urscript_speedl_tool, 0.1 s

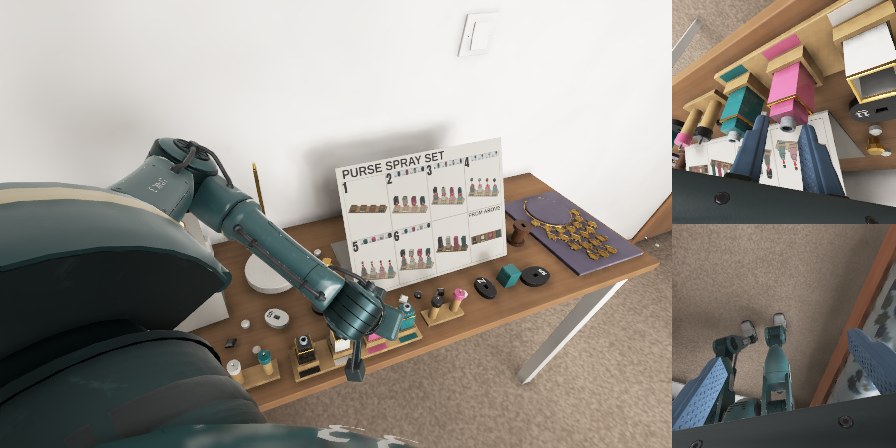R 410 212 10, 0 100 0, 74 0 -67, 110. L 76 537 340, 26 83 50, -89 0 46, 28. Base. Head 42 42. Camera 625, 0 67 74, 100 0 0

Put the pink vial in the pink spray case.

speedl(in_tool([0.000, 0.000, 0.000, 0.00, 0.00, 0.00]), a=5) # right
rq_move(0) # right
speedl(in_tool([-0.027, 0.000, -0.045, 0.00, 0.00, 0.00]), a=5) # left
rq_move(190) # left
set_base([0.000, 0.000, 0.00])
set_head([0.00, 0.00])
